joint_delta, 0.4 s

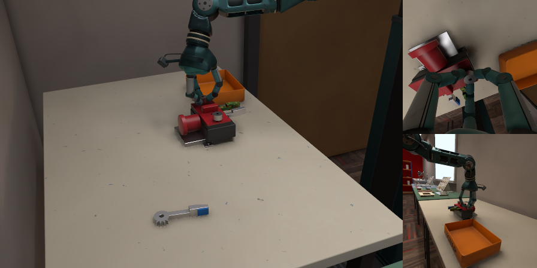R joints 19 24 60 27 -70 114, 510 -122 83, -13 -12 -98, -75 -64 18, 19, tips 0 -18 151, 15 9 150, -15 8 150. Torso joints 844. Base. Camera 782 850 535, -23 -84 -49, -96 28 -3

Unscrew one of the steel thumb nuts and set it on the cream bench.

R504559401511289036523t500540469i456475452m543475454 B500500500
